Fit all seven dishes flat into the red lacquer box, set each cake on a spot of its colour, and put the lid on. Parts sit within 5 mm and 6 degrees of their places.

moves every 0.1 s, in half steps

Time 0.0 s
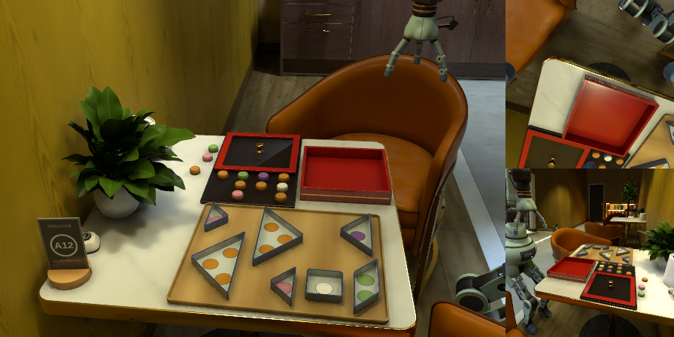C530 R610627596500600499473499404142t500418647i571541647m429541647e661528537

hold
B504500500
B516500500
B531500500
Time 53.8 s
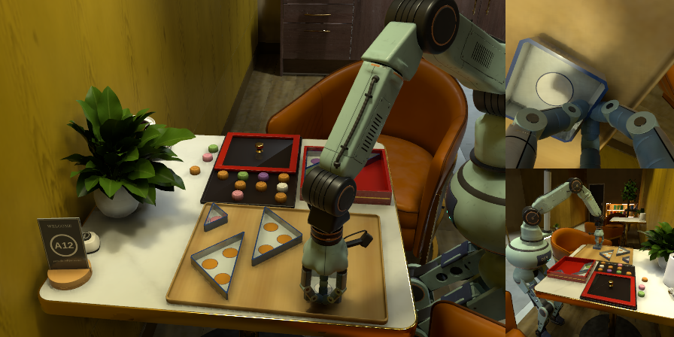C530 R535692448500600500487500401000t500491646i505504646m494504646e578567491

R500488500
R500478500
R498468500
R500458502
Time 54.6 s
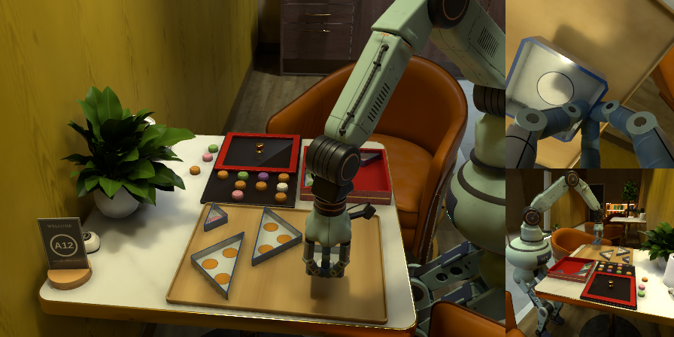C530 R537678454500600500491500400000t500491646i504504646m494504646e583556498

R526494594500484498500m525485478
R528498596500482498500
R526500594502482498500
R526500594502482500500
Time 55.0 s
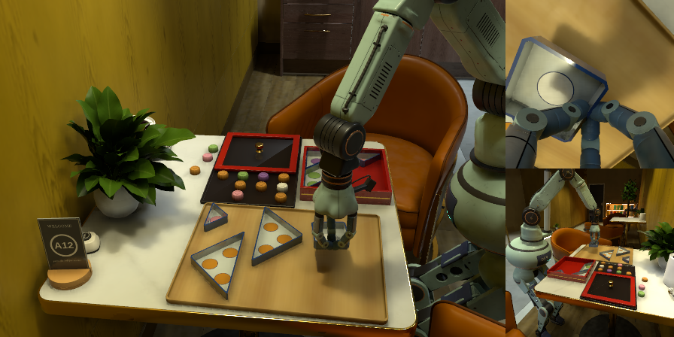C530 R543677475500600500504500400000t500491646i504504646m494504645e586548510

R524500594502482500500
R526500596502482498500
R526502592502484498500
R526500594500484500500
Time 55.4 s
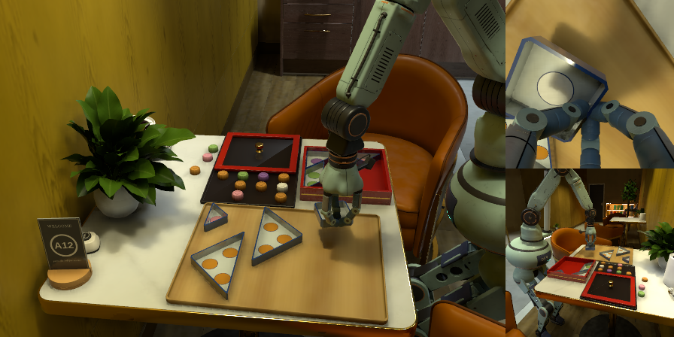C530 R548678495500600500517500402000t500491646i504504646m494504645e590543520

R526498596500482500500
R528496596502482498500
R530498595502482498500
R526500592502484500500
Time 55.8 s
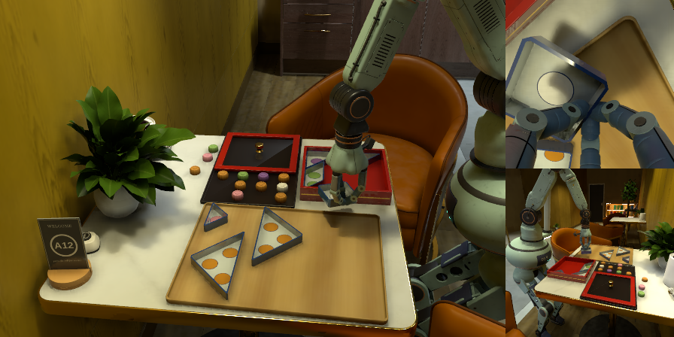C530 R554677516501600499531499405000t500491646i504504646m494504645e594539530

R524500594502484500500
R524498594502482498500
R526496594502482498500
R526498592502482500500
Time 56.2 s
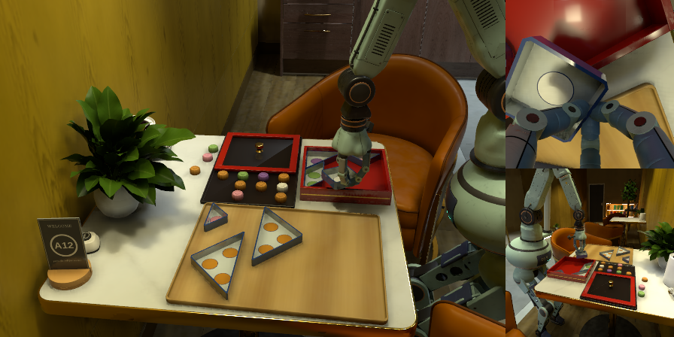C530 R560677537501600499543499410000t500491646i504504646m494504645e598537539

R528504592502482500500
R528504596502482498500
R524500596502484498500
R522496597502484500500
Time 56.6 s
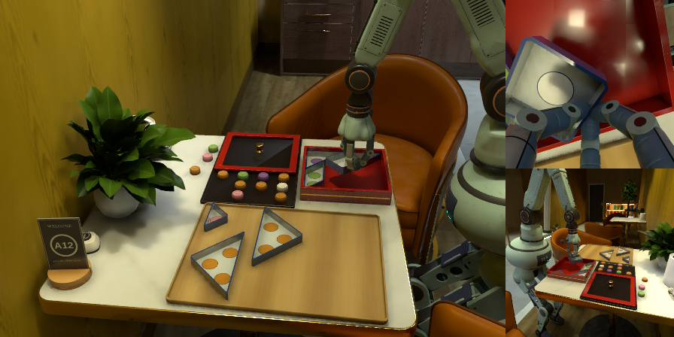C530 R566678558501600500554499416000t500491646i504504646m494504645e600536547

R524498594502482500500
R521506577502486498500
R512516547502492498500
R504520523
